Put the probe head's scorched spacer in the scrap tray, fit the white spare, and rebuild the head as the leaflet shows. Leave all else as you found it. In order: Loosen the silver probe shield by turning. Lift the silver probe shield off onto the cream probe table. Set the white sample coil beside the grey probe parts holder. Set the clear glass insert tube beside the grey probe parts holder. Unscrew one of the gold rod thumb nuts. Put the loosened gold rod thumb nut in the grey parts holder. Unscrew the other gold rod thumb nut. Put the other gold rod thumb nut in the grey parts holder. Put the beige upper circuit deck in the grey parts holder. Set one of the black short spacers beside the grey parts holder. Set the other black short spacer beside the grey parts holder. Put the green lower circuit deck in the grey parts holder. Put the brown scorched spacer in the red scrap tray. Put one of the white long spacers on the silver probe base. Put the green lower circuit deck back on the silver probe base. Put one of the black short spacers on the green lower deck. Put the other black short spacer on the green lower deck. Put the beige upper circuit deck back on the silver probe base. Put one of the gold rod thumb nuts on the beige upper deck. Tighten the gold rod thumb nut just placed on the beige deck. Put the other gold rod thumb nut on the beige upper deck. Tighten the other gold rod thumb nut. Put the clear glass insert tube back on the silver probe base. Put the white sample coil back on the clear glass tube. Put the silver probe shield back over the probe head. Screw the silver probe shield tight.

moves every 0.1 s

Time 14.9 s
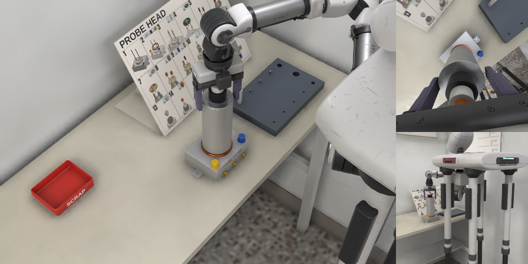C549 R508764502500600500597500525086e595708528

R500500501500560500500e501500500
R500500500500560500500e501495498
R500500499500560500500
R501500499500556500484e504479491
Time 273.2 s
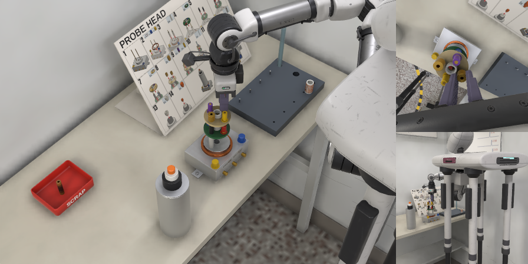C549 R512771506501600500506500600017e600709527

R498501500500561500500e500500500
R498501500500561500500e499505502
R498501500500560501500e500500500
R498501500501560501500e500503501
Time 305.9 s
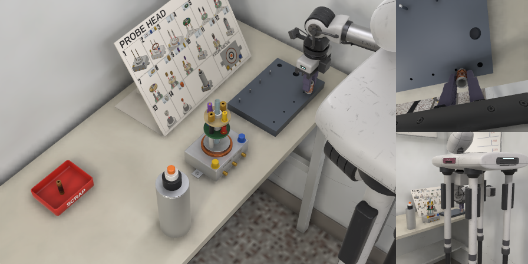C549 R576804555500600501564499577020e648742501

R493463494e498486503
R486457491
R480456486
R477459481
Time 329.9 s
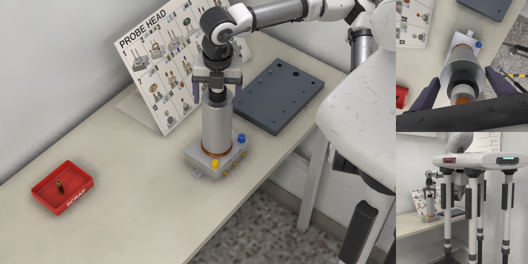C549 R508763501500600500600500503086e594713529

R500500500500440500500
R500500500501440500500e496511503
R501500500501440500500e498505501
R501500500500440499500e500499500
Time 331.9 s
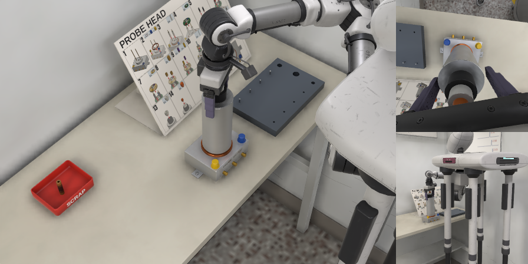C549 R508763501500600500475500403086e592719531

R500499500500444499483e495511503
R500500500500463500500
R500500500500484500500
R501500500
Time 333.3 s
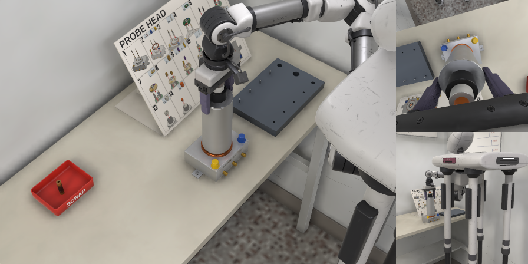C549 R508763502500600500427500432077e594712529

R500500499500560500500e502486495
R500501499500560500500e501495498
R500501499500560500500e499501500
R499501499500560500500e498501500
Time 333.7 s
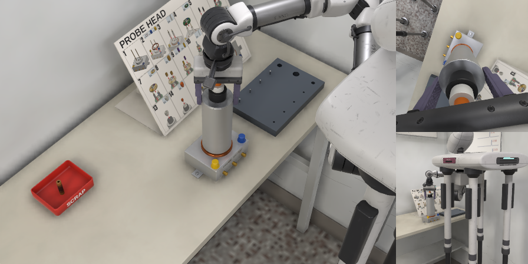C549 R508763502500600500400500502077e595708527

R499500499500560500500e498502501
R499500499500561500500e499504502
R499500499500561500500e498500500
R499500499500560500500e498498499
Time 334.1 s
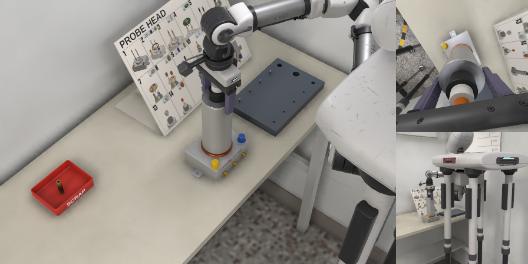C549 R508763502500600500449500586077e595708528

R498500499500560500500e498497499
R498500499500560500500e497503501
R498500499500560500500e498500500
R498500499500560500500e498502501
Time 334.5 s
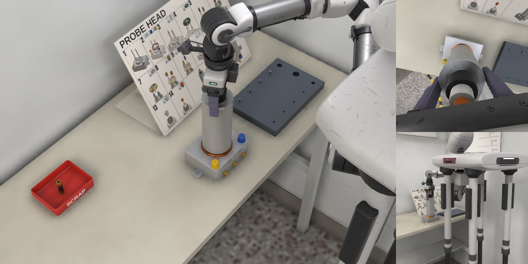C549 R508763501500600500534500594077e595708527

R498500500500560500500e499496499
R498501500500560500500e498501501
R499501500500561500500e498502501
R499501500500560500500e498501500
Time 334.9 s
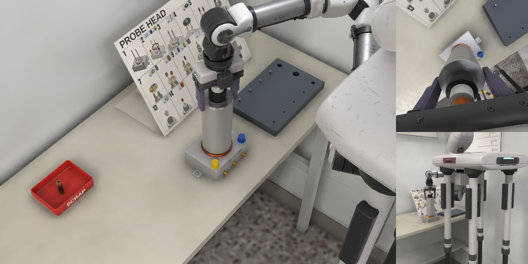C549 R508763501500600500590500543077e595708527

R499501499500560500500e498503501
R499500500500560500500e499500500
R499500500500560500500
R499500500500556500514
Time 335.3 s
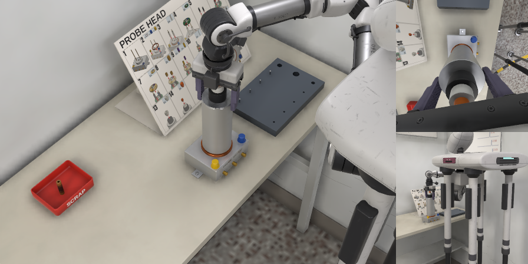C549 R508764501500600500585500447077e595706527

R500500500500536500509
hold
R500500500500502500500
hold
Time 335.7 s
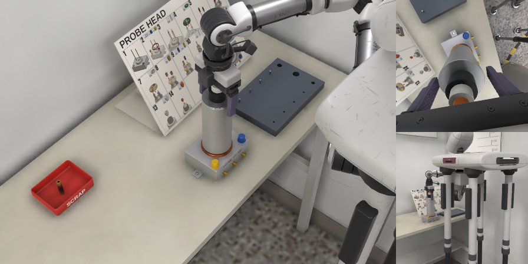C549 R508764501500600500564500423091e595701524

hold
R500500500501496500500
R500500501501475500500e496514506
R500500501500453500500
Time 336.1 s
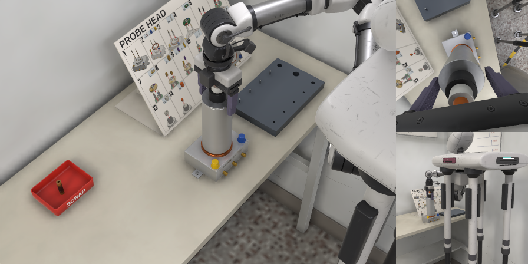C549 R508763501500600501575501433086e595703525

R500500500499442499500
R499500500500440499500
R500500500500440500500e494527509
R500500500500440500500
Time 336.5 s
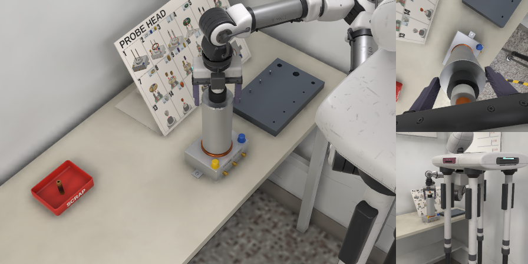C549 R508763501500600500599500514086e593714530

R500501500500440500500
R500500500500440500500e499506502
R500500500500440500500e500500500
R500500500500440500500e501496499
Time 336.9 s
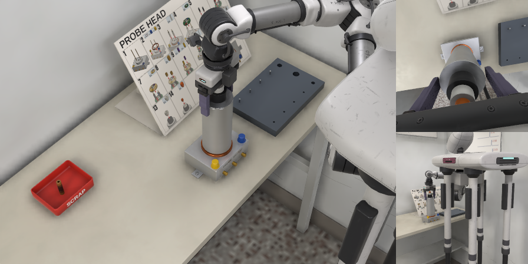C549 R508763501500600500552500586086e592719531

R500501499500440500500
R500501500500440500500e501500500
R500501500500440500500e500501500
R500500500500440500500e501496499
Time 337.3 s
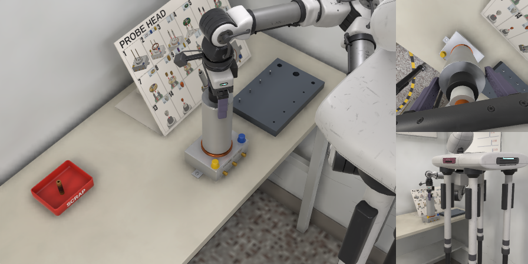C549 R508764501500600500477500597086e592720531

R500500499499440500500e499501500
R500500500500440500500e501497499
R500500500500440500500e499501500
R501500500500440499500e500499500
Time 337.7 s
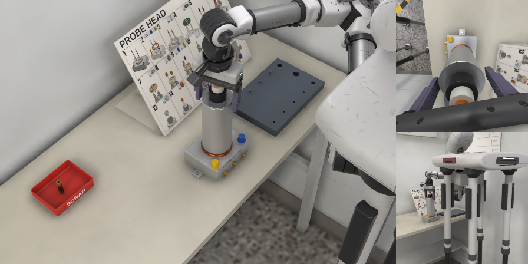C549 R508764501500600500406500533086e592719531

R500500500500440500500e499501500
R499500500500440500500e500499500
R500500500500440500500e499501500
R500501500500440499500e499503501
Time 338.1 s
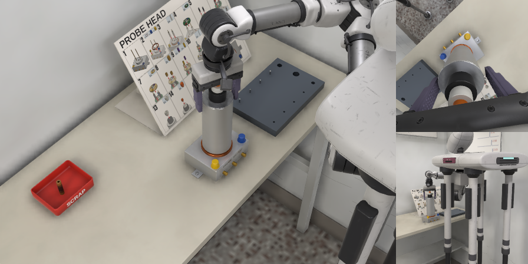C549 R508764501500600500415500448086e592719531

R500501500500440500500e500501500
R500500500500440500500
R500499500500440500500e495514503
R500500500500444499484
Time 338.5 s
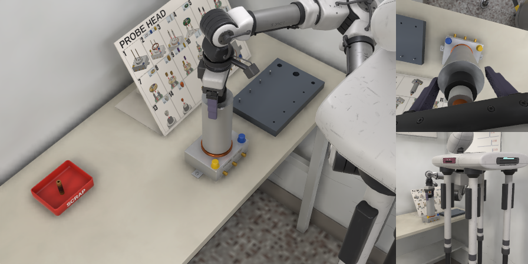C549 R508764501500600500475500403086e591723532

R500500501500463499500
R500501501500484500500
hold
hold
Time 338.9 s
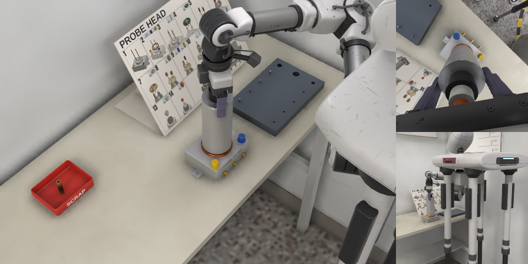C549 R508764501500600500520500402076e590727533

hold
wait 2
R500500500500525500500
R500500499500549500500
R501500499500559500500
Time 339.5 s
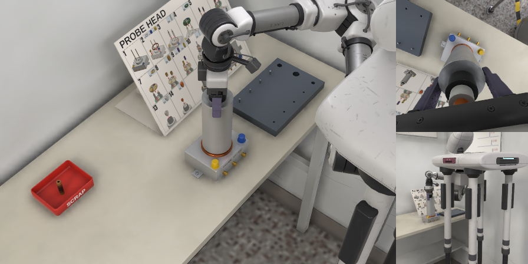C549 R508764502500600500485500401076e591723532

R501499499500560500500
R501499499500560500500e505473492
R501499498500560500500
R500499498500560500500
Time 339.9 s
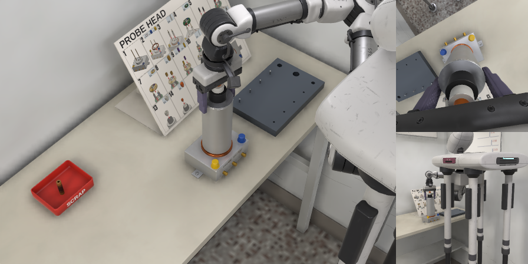C549 R508764502500600500414500449076e594713529

R500500498500560500500e503480493
R501500498500560500500e501490496
R501500498500560500500e500500500
R500499498500560500500e500500500
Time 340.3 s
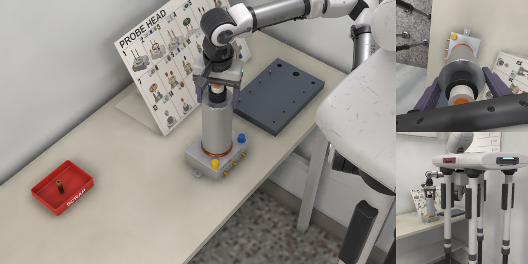C549 R508764502500600500406500535076e595708528

R500499498500560500500e499498499
R500499498500560500500e499496498
R499499498500560500500e498502501
R499499498500560500500e498500500
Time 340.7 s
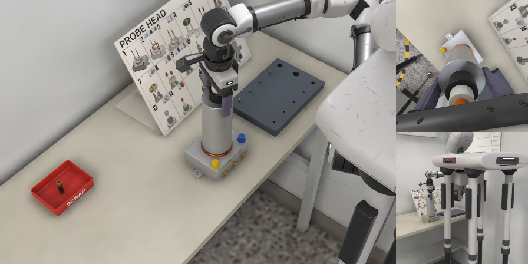C549 R509764502500600500468500595076e595708527

R499499498500560500500e497502501
R499499498500560500500e499497499
R499499499500560500500e498500500
R499499499500560500500e499502501
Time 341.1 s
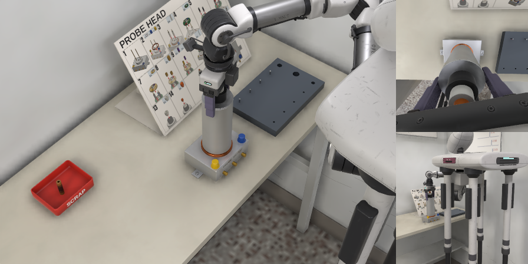C549 R508764501500600500553500585076e595708527

R499499499500560500500e498500500
R499499499500560500500e498502501
R500499500500560500500e499498499
R500499500500560500500e498499499
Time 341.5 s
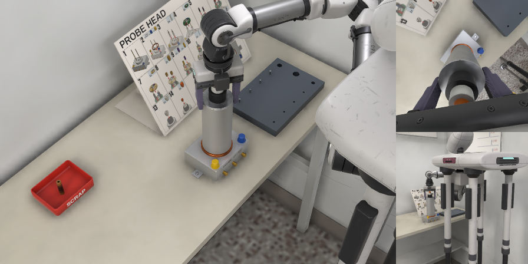C549 R508764501500600500599500512076e595708528

R500499500500560500500e499496498
R500499500500560500500
R500499500500556500514e500484493
R500499500500536500510e499494497
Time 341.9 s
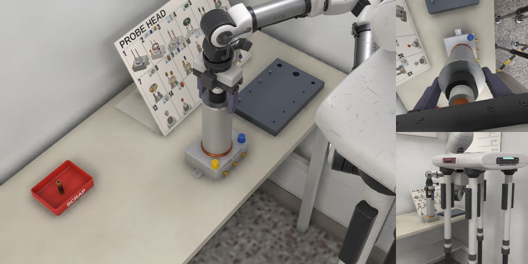C549 R508764501500600500574500432076e595704526

R500499500
R500499500500502500500
R500500500500496499500
R500500500500476499500
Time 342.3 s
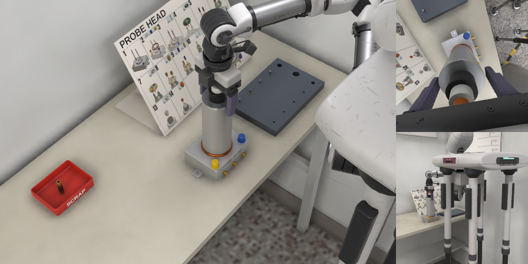C549 R508764501500600500565500424086e595704526

R500500500500454500500
R501499500500443500500e497526510
R501499500500442500500
R500500500500442500500
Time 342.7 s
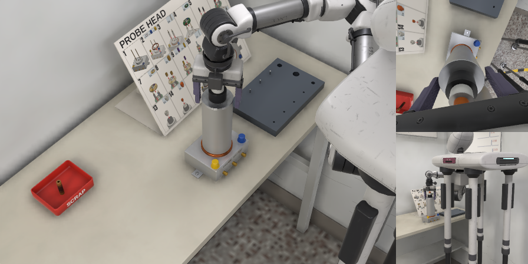C549 R508764501500600500600500491086e594713529

R499500500500441500500
R499500500500441500500e496511503
R500500500500442500500e499507502
R501500500500442500500e498502500
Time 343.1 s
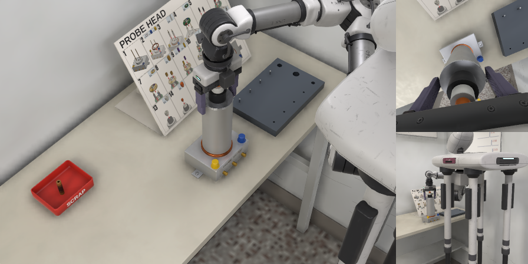C549 R508764501500600500572500570086e592719531

R500500499500441500500e500500500
R500500500500441500500e500497499
R499500500500442500500e500499500
R500500500500442500500e498504501
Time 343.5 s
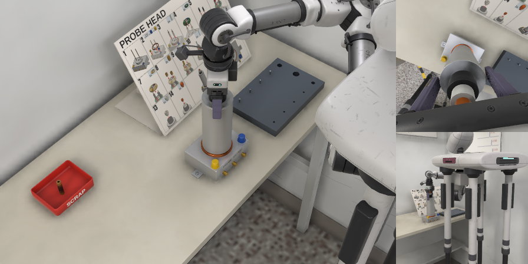C549 R508764501500600500493500600086e592719531

R500500499500445500484e500497499
R500500499500464500500
R500500500500485500500
R500500500500496500500
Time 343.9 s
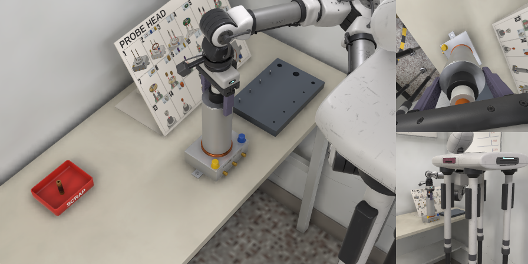C549 R508764501500600501443499582077e592719531

hold
hold
hold
hold
R501500499500522500500
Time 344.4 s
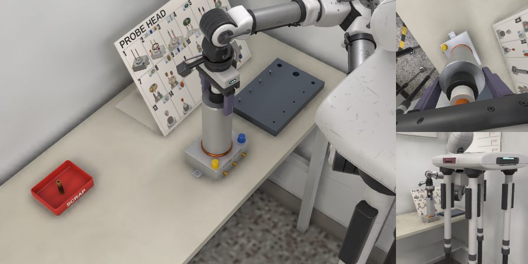C549 R508764501500600501444499583076e592719531

R501500499500544500500
R501500499500553500500
R501500499500552500500
R501499499500546500500
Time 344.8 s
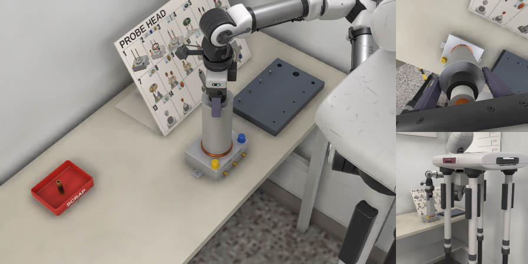C549 R508764501500600501506499600076e594711529

R501499498500540500500
R501499498500536500500e501499500
R501499498500535500500
R501499498500535500500e501497499
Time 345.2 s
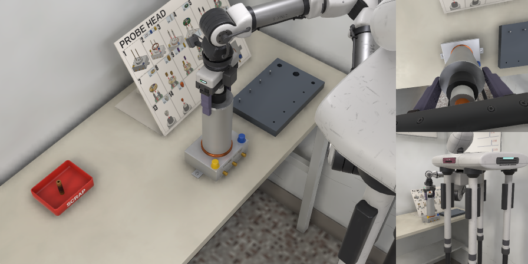C549 R508764502500600501562499578076e594708527

R501499498500535500500e499505502
R501499498499535500500
R501499497499534500500e501495498
R501499497500527500500e500498499
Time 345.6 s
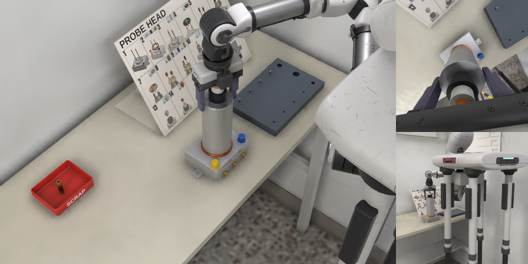C549 R508764502500600500589499546076e594707527

R500499499500488500500e500503501
hold
hold
hold
hold
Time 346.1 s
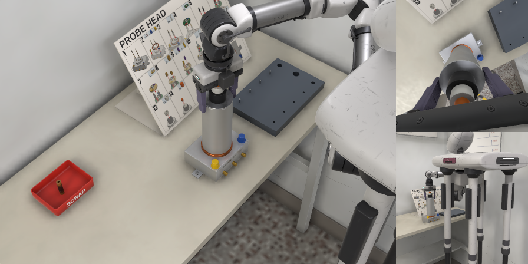C549 R508764501500600500584500555076e595708527

R500499500500513500500
R500500500500524500517e500496499
R500500500500520500500
hold
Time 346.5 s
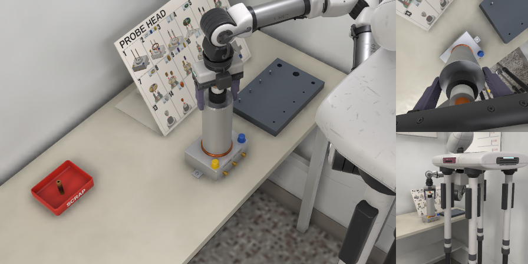C549 R508764502500600500594500535082e595707527

hold
R500500500500502500500
hold
R500498500
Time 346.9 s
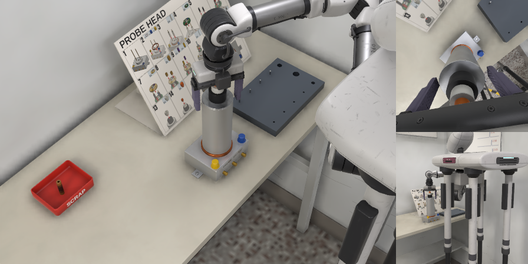C549 R508764502500600500594500533093e595707527

R499488500e499498499
R499477500e499493497
R499466500e499488495
R499458500e498484493
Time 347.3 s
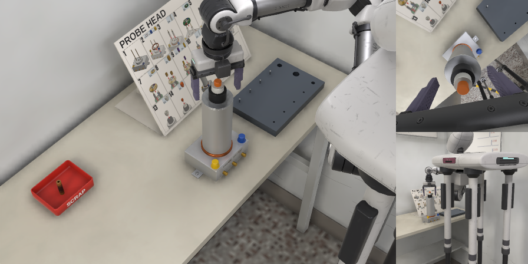C549 R508753502500600500594500533093e594704526

R500455500e498482492
R501455501e499482492
R501461500e498485493
R499471499
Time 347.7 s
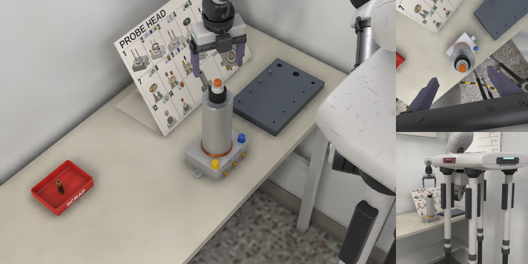C549 R508735502500600500594500533093e594697523

R499485499
R499495500
hold
hold
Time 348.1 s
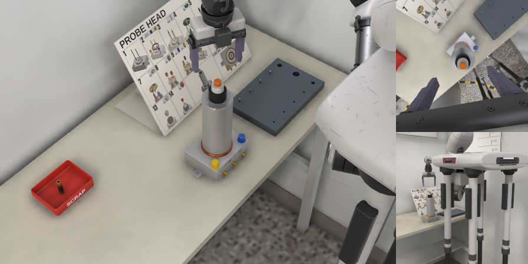C549 R508732502500600500594500533093e593695522

hold
hold
hold
hold
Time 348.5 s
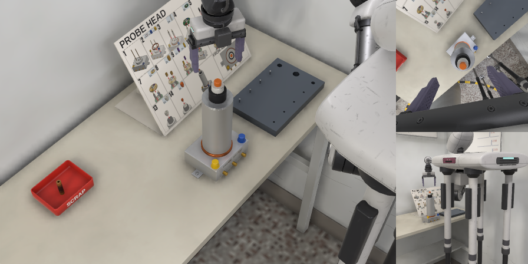C549 R508732502500600500594500533093e593695522

hold
hold
hold
hold
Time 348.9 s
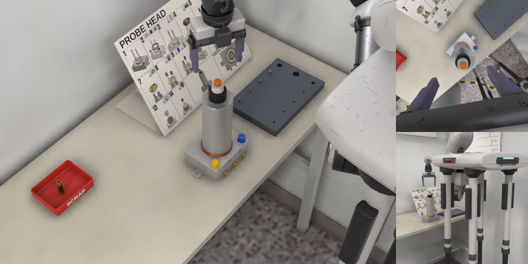C549 R508732502500600500594500533093e593695522

done
